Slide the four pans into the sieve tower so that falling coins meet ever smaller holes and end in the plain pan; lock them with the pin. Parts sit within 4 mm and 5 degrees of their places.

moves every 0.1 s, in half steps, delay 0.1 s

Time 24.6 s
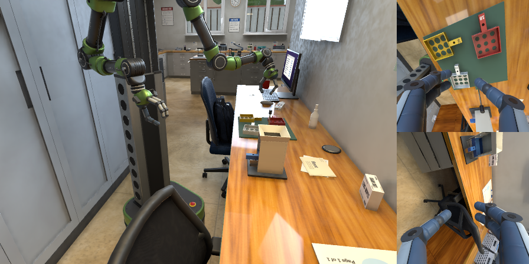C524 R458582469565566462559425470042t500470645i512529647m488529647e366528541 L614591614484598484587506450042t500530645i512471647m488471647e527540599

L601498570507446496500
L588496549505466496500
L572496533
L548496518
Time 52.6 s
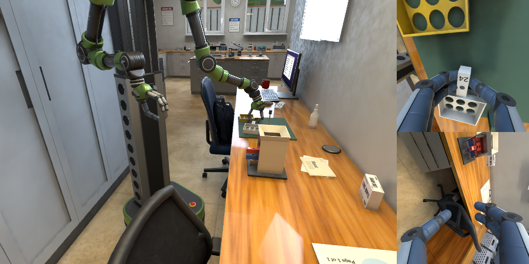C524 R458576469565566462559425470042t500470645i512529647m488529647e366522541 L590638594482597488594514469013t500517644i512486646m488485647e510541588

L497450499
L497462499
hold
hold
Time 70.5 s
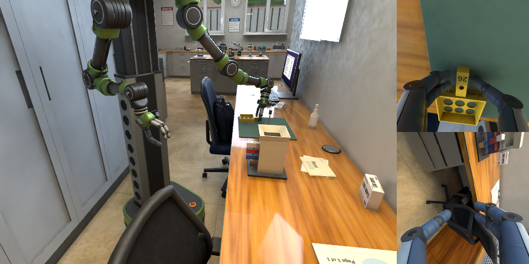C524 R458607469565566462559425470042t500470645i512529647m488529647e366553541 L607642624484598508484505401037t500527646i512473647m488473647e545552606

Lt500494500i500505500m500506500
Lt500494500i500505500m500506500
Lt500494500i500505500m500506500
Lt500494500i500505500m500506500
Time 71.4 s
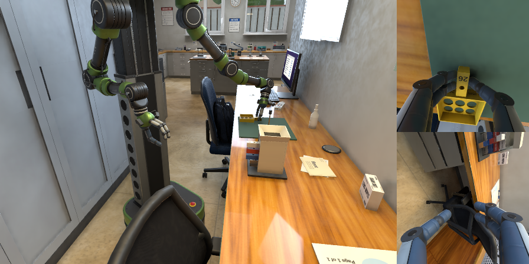C524 R458607469565566462559425470042t500470645i512529647m488529647e366553541 L607641624484598508484505401018t500517646i512483647m488482647e545552606

L500488500t500469482i500523489m500525488
L500466500
L500444500501498497500t500472484m500525488
L497426499503496495500
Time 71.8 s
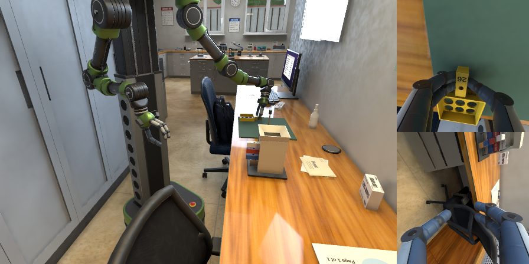C524 R458607469565566462559425470042t500470645i512529647m488529647e366553541 L607639624484598508485505401013t500514644i512483646m488483647e544552606

L495424497503496495500t500473485i500523489
L496430499503496495500
L496446499503498495500
hold
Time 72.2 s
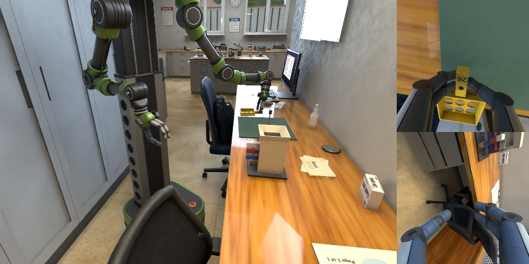C524 R458607469565566462559425470042t500470645i512529647m488529647e366553541 L607628623487599509487507401013t500514644i512483646m488483647e538557603

hold
hold
hold
hold
B500498500
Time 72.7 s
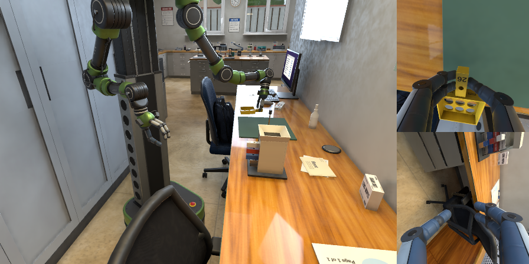C524 R458607469565566462559425470042t500470645i512529647m488529647e366553541 L607625624488599509487508401013t500514644i512483646m488483647e536559603

B502492500
B503482500
B505472499
B507463499
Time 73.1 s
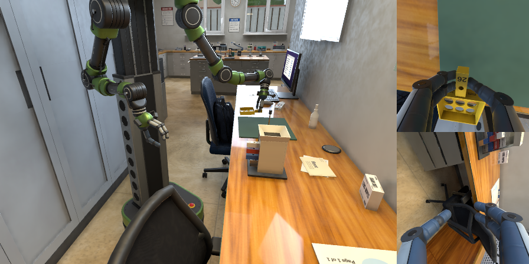C524 R456607466565566461559425470042t500470645i512529647m488529647e364553538 L604626620488599509487507401013t500514644i512483646m488483647e535559600

B509455499
B510448499
B511442499
B511437499
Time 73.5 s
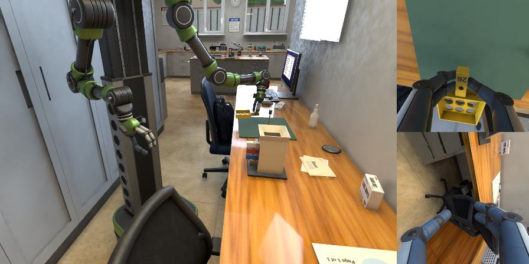C524 R444607448565566461559425470042t500470645i512529647m488529647e355553523 L594625602488599509487508401013t500514644i512483646m488483647e525559584

B512433499
B513431499
B513430499
B513430498
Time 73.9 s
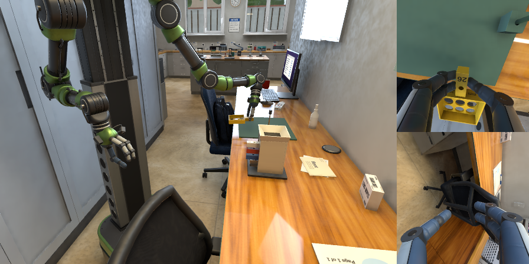C524 R428607424564566461559425470042t500470645i512529647m488529647e339553499 L578625577488599509487508401013t500514644i512483646m488483647e510559560

B513432498
B512435499
B511440499
B510445499
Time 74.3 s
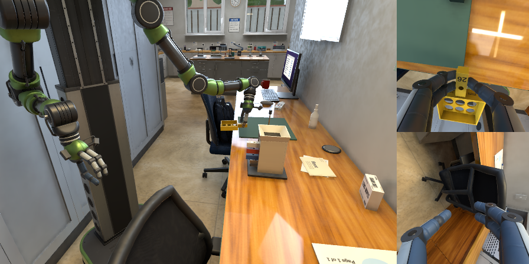C524 R412607399564566461558425469042t500470645i512529647m488529647e323553475 L563625552488599510486508401013t500514644i512483646m488483647e495559535

B509452499
B508459500
B506468499
B504477499
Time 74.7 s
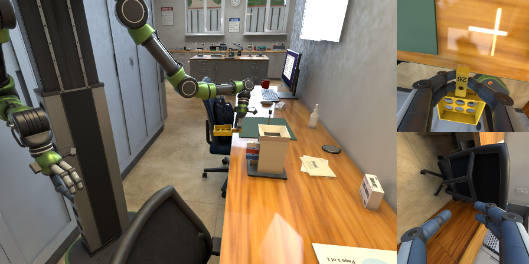C524 R401607382564566461558425469042t500470645i512529647m488529647e312553457 L552625535488599510486508401013t500514644i512483646m488483647e483559517

B502487500
Lt500474486i500524489m500526488
hold
hold
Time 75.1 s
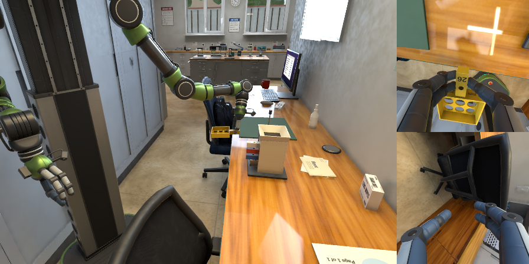C524 R398607378564566461558425469042t500470645i512529647m488529647e308553451 L549625531488599510486508401013t500514644i512484646m488483647e479559511

hold
hold
hold
L495494493505506490500
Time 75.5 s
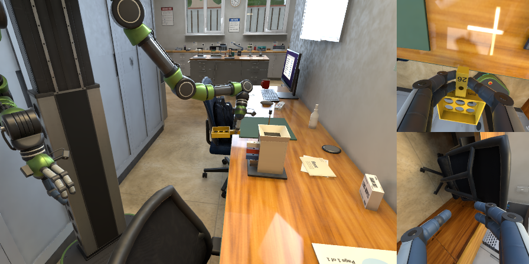C524 R399607379564566461558425469042t500470645i512529647m488529647e308553452 L550625531488599509486508401013t500514644i512484646m488483647e479559512

L496496489509514482500
L490508478512534475500
L484520467516552473500
L481528462518568473500
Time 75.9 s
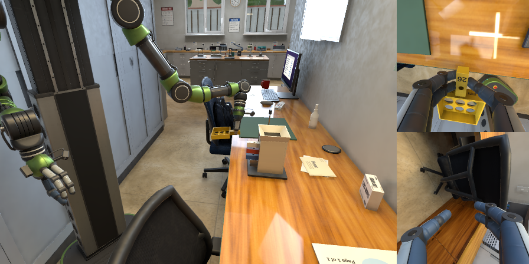C524 R399607379564566461558425469042t500470645i512529647m488529647e308553451 L550626530499599514477514404013t500514644i512484646m488483647e475562509

L476530462519576474500
L472526463517580477500
L467520465518582479500
L463514466517584481500
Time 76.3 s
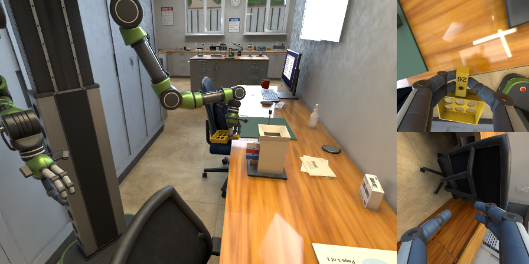C524 R399607379564566461558425469042t500470645i512529647m488529647e308553451 L547631524520596520443528423013t500514644i512484646m488483647e464568502

L459508468516584484500
L458502470515586488500
L455496473514586491500
L453490474514586493500
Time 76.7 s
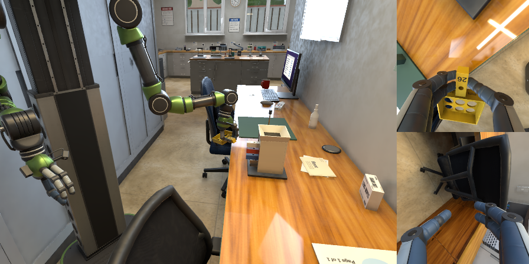C524 R399607379564566461558425469042t500470645i512529647m488529647e308553451 L541632519537592515418540458013t500514644i512484646m488483647e452572497

L451484475513586495500
L449478475511586496500
L447472476510586499500
L447466476509586497500
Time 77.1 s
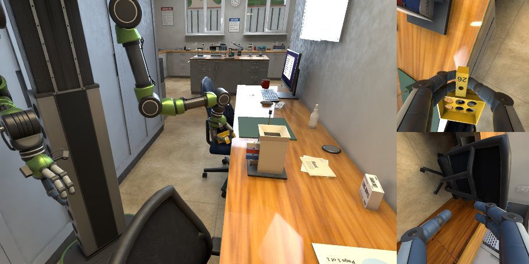C524 R399607379564566461558425469042t500470645i512529647m488529647e308553451 L534630515544590501410544503013t500514644i512483646m488483647e442574494

L447458476509588497500
L447452474512588498500
L448446472514588497500
L451444464516586497500
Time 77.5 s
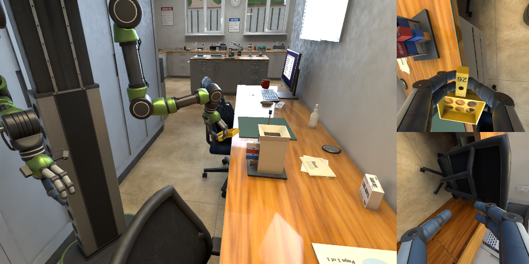C524 R399607379564566461558425469042t500470645i512529647m488529647e308553451 L525623510542590485423544546013t500514644i512483646m488483647e433575492

L456440458518586498500
L464440451523584498500t500474487i500524488m500527487
L471442442527582499500
L485448431534580501500
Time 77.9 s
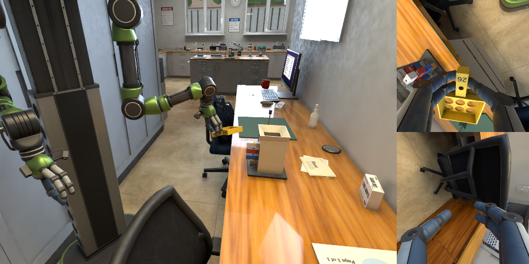C524 R399607379564566461558425469042t500470645i512529647m488529647e308553451 L519614503534591477454538580013t500514645i512484646m488484647e425575491

L498452420539576501500
L515460414538574500500
L529468414534570501500
L548482424526560502500
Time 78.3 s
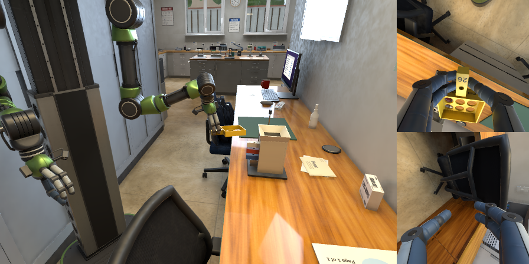C524 R399607379564566461558425469042t500470645i512529647m488529647e308553451 L518607491524596483492519598013t500514645i512484646m488484647e424575492

L559494437518548502500
L560504458511532502500
L550508474
L533508486502508499500
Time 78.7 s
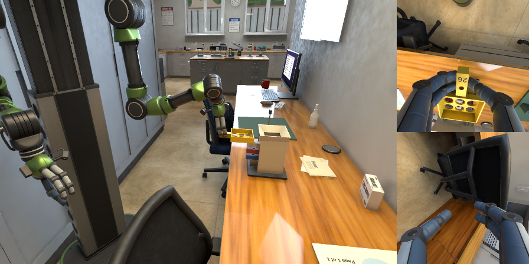C524 R399607379564566461558425469042t500470645i512529647m488529647e308553451 L527606482519597488518508598013t500514645i512484646m488484647e432575491

L519504493
L508500497499502498500
hold
hold
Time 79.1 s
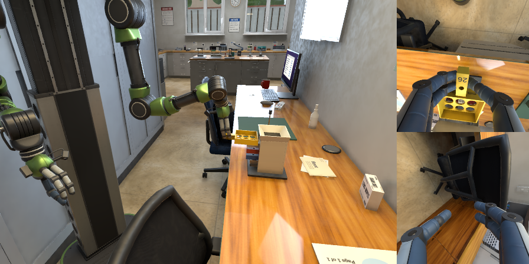C524 R399607379564566461558425469042t500470645i512529647m488529647e308553451 L531607481519598488520508598013t500514645i512484646m488484647e436575490

hold
hold
L500500500
L501500502
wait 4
L500496500502500499500
L504494501504500499500
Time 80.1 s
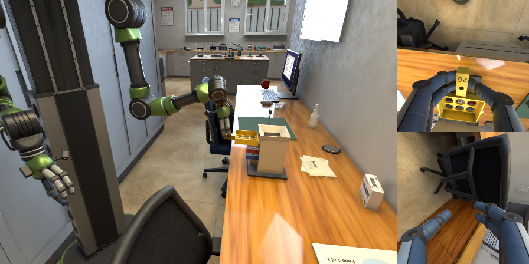C524 R399607379564566461558425469042t500470645i512529647m488529647e308553451 L531607481519597488520508598013t500514645i512484646m488484647e436575490

L508494499
L510496499
L511496496
L514498497
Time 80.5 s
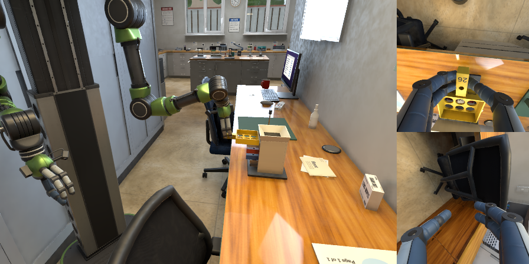C524 R399607379564566461558425469042t500470645i512529647m488529647e308553451 L532606481519598490520506598013t500514645i512484646m488484647e438575490

L514498497
L514498497
hold
hold
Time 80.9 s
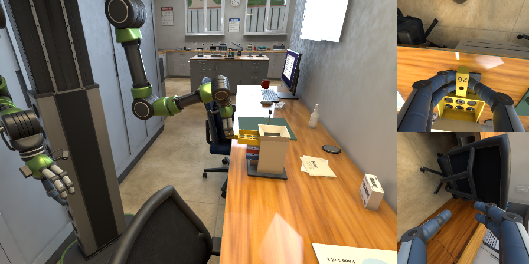C524 R399607379564566461558425469042t500470645i512529647m488529647e308553451 L534606480519598490520506598013t500514645i512484646m488484647e440575489

hold
L500498500
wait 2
L518498496
L535500492
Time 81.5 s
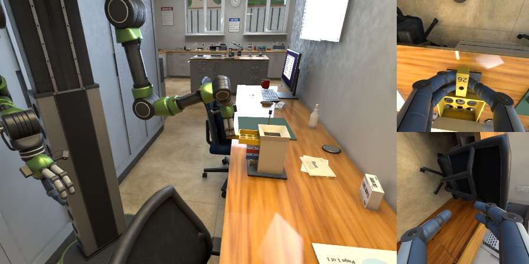C524 R399607379564566461558425469042t500470645i512529647m488529647e308553451 L535606480519598490520506598013t500514645i512484646m488484647e441575489

L559500488
L573502485
L581500484
L581500484
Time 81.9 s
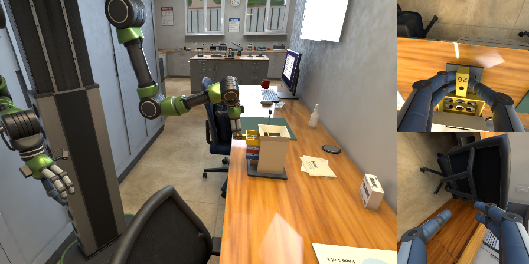C524 R399607379564566461558425469042t500470645i512529647m488529647e308553451 L544607478519598490520506598013t500514645i512484646m488484647e448573487

L572500488
L560500490
L542498492
L528498495
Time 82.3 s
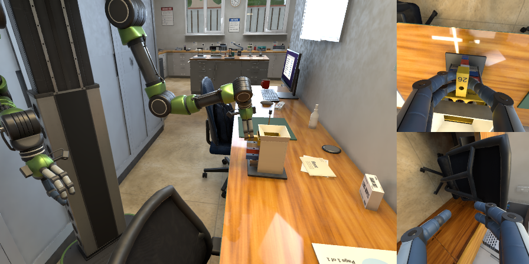C524 R399607379564566461558425469042t500470645i512529647m488529647e308553451 L556607476519598490520506598013t500514645i512484646m488484647e459570485

hold
Lt500475487m500527486
hold
hold
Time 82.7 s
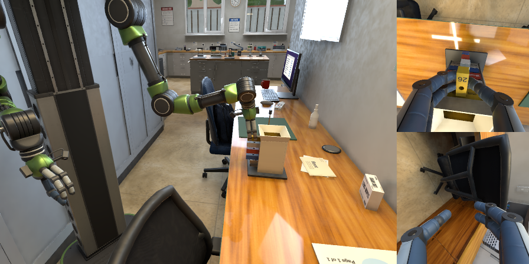C524 R399607379564566461558425469042t500470645i512529647m488529647e308553451 L558607476519598490520506598013t500514645i512484646m488484647e462569484

hold
L500496500t500486495i500513495m500514494
Lt500499500i500500501m500500501
L500494500t500501500i500499500m500499500
L501490502t500502500i500498500m500498500
L495474510t500503499i500497499m500497499
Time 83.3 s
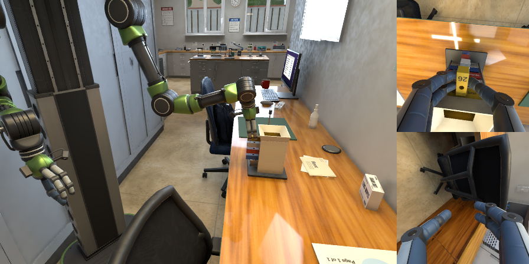C524 R399607379564566461558425469042t500470645i512529647m488529647e308553451 L558607476519598490520506598018t500517646i512482647m488482647e462569484

L493452522t500509499i500492499m500493499
L499430547501504497500t500513500i500488500m500489500
L512418572503508497500i500491500m500491500
L530418593502510495500t500506501i500496501
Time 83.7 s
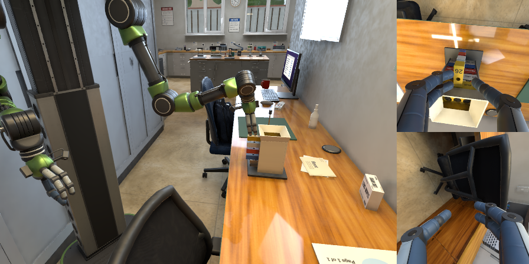C524 R399607379564566461558425469042t500470645i512529647m488529647e308553451 L559599480520597490521506598036t500527645i512473646m488474647e463569485

L544426608504512492500m500498500
L553436615504514492500
L557444620504514492500
L560452623506514492500
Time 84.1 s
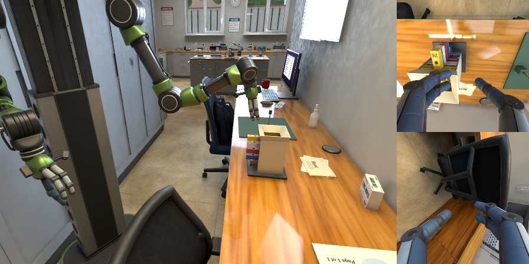C524 R399607379564566461558425469042t500470645i512529647m488529647e308553451 L566588496522597490528504596042t500531646i512471647m488471647e468567489

L560458625505516490500
L561468627505516490500
L562474629504516488500
L562486631504516488500
